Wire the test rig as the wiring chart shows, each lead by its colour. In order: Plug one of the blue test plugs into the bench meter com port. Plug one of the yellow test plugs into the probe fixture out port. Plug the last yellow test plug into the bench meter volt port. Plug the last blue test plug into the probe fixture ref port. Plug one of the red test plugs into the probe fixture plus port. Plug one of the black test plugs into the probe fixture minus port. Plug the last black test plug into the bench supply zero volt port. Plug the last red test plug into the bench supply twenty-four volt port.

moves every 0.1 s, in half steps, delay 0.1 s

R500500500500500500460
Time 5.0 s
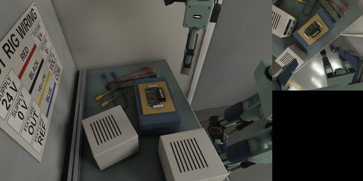C545 R538577361500600501531500595138e622482368

R492498497498498499460
R482496494498494496460
R462494488499486492460
R439490478497478488460
R419486472496472485460
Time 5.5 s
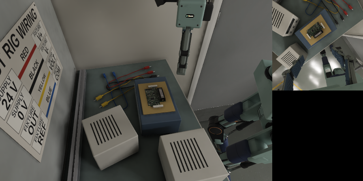C545 R532575359504600499524500597092e616483367

R405482468497468480460
R403482467498466482462
R412486471500468483500
R432488475499474487500
R456492483499484492500
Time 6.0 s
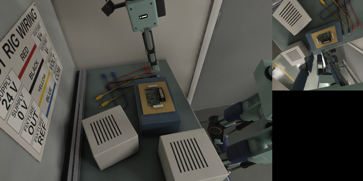C545 R506570351522597502492500600032e577505362

R477496494501492496500
hold
hold
hold
hold
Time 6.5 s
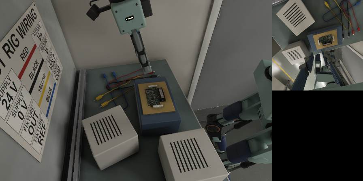C545 R503570350524597503489500599032e573510361

B503498500
B514493500
B527485500
B537480500
B538479500
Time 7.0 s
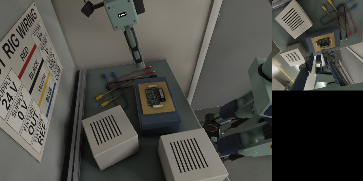C545 R497570356524597503489500599032e568510366

B530483500
B515491500
hold
hold
hold
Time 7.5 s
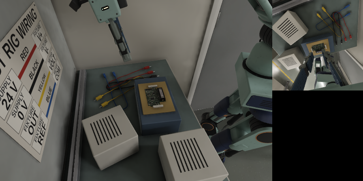C545 R489570365524597503489500599032e558510376

hold
hold
hold
R500502500
R500508500e500508500
R500518500e500520500
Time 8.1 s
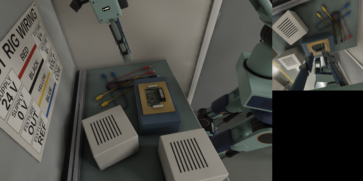C545 R489570365524597503489500599032e558510376

R500528500e500530500
R500538500e500536500
R500548500e500540500
R500550500e500540500
R500548500e500540500
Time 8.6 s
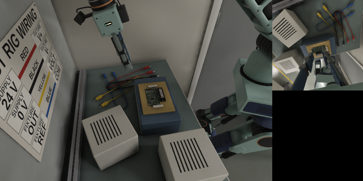C545 R489582365524597503489500599032e558520376

R500540500e500540500
R500538500e500540500
R500540500e500540500
R500542500e500540500
R500538500e500540500
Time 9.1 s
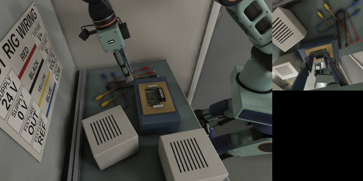C545 R489593365524597503489500599032e559531376

R500538500e500540500
R500540500e500540500
R500538500e500540500
R500540500e500540500
R500540500e500540500
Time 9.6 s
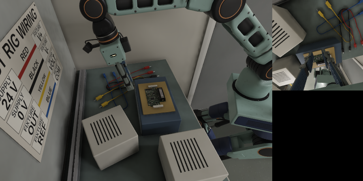C545 R489604365524597503489500599032e559542376

R500538500e500540500
R500540500e500540500
R500538500e500540500
R500536500e500540500
R500530500e500542500
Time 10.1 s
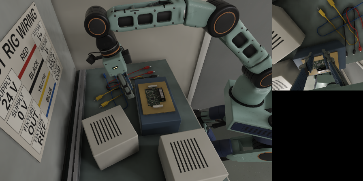C545 R489615365524597503489500599032e558553376

R500520500e500532500
hold
R500502500
hold
hold
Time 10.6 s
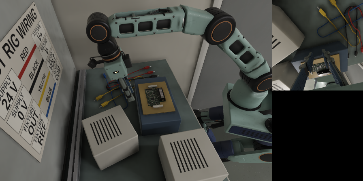C545 R489617365524597503489500599032e558557376

hold
R503512500
R504522501
R504530501
R504536501
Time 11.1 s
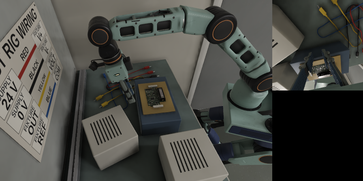C545 R490620365524597503489500599032e559557376

R507538500
R512534501
R522520501
R530506502
R542500503500498500500
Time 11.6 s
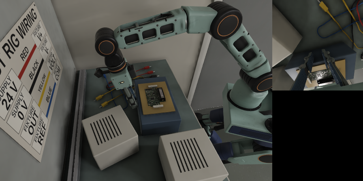C545 R492628365523597503489500599032e562554377

R556500504501494496500
R565500502501494491500
R564502504501494488500
R548500502
R536500504
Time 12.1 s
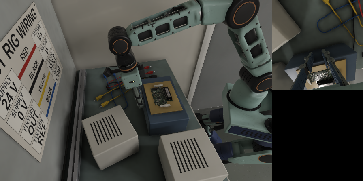C545 R500628365520598503486500599032e572545378

R528498503501498491500
R516498502
R504498501
R493498500
R491498499
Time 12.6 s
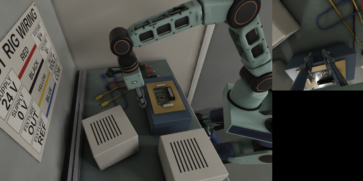C545 R501628365523597503485500599032e570546378

hold
hold
hold
R496488499500500500494
R493476503
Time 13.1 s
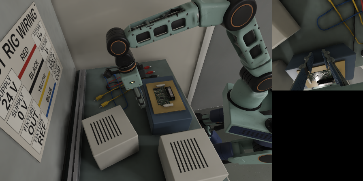C545 R500627365524597504485500599032e569547378

R492466521500498507500
R493460547499496512500
R499462576497494515500
R504474597497494518500
R513484608496494519500
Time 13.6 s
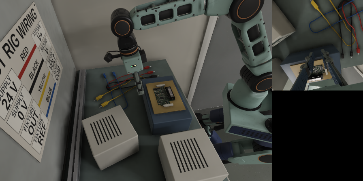C545 R499618380513599503481500598026e578541384

R521492611496494519500
R529502610497494518500
R534510603497494518500
R536518600497494518500
R541526601496494516500
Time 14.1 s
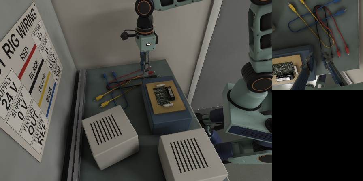C545 R506619407497600499476500597026e592534391

R541534596496494516500
R541536591497494515500
R533534573498494513500
R521532552499496512500
R512526531500498507500
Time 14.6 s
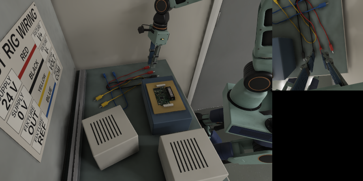C545 R517629431482598494470500595026e602531396

R504520515499498504500
R501514506
R499508502
hold
hold
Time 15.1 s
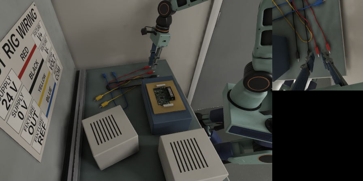C545 R517632433480598493469500595026e602531397

hold
R501508498
R500520497
R497534498
R494538498
R494532498
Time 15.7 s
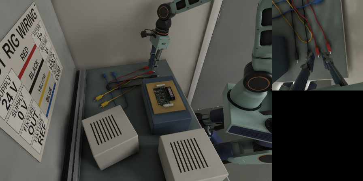C545 R517637433480598494469500595026e600532398

R497520498
R498512499
R499506502500502500474
hold
R500500500
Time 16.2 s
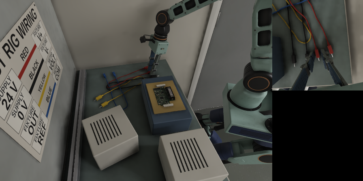C545 R516642433480598494470500595023e598533399

hold
hold
hold
R500496500
R498488499
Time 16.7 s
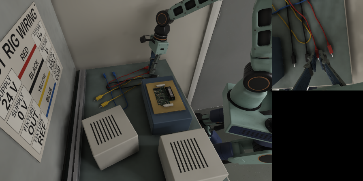C545 R516642433480598494470500595011e598533399

R495474496500502500500
R483458490500506500500
R467444481500510500500
R449434471500514500500
R436426462500518500500
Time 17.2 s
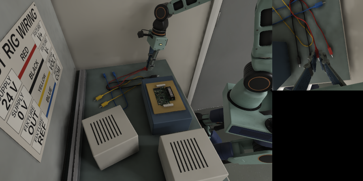C545 R511631430480598495476500597011e598532396

R430424457500518500500
R428428453500518500500
R426434449500518500500
R422440444500518500500
R421450435499520502500
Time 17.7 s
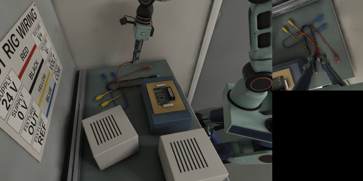C545 R491611417480598499493499600011e588536393

R421460431499520502500
R421472425499520502500
R418486422499522502500
R422504419500522500500
R428518419500522500500
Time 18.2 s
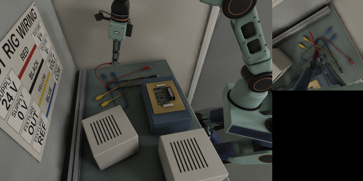C545 R472603399480598502512500599011e573544389

R436538417499522502500
R448554418500522503500
R465570423500522503500
R478580425499520502500
R490586429499518502500
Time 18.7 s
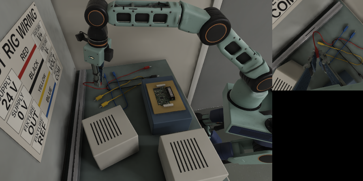C545 R456614377481598507533499595011e557559378

R498586434500514500500
R506576447500512500500
R506564460500510500500
R506546475499506502500
R503538485
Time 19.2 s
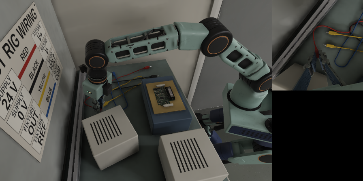C545 R456637360482598510546500589011e555563367

R503524492
R501516496
hold
R500502500
hold
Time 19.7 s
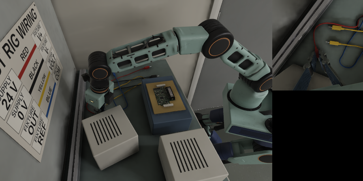C545 R456642359481598510546500589011e555563367

hold
R499500502500502500515
hold
hold
hold
R503494500
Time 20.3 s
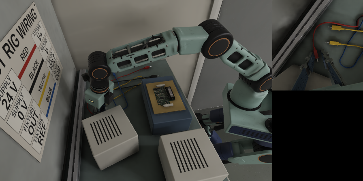C545 R456642359481598510547500588026e555563367

R504480498
R508460496
R511438495
R515438513500508500504
R515458548502522501500
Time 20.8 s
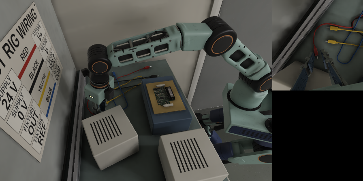C545 R458631358481598510547500588026e558559367

R510482581503530502500
R511494604503530502500
R511500614502530504500
R512502617502530504500
R512502617503528502500
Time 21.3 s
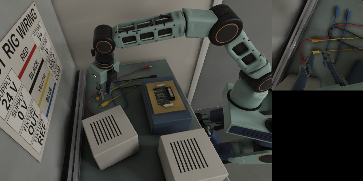C545 R461628381482597516567500574030e562554373

R512502617504528501500
R511502619506530502500
R511504614505530504500
R510506603505528504500
R507510586503524502500
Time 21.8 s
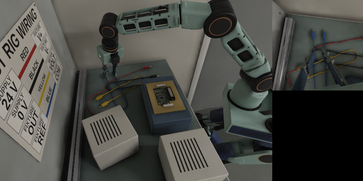C545 R465629416485596525587500550030e561554383

R504514560504518501500
R504516540503514500500
R500512520502508501500
R499508509
hold
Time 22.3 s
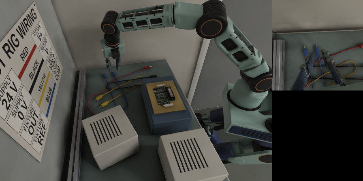C545 R466632428488595528593500538030e559557386

hold
hold
R500510497500502500500
R497520498500504500500
R496532502
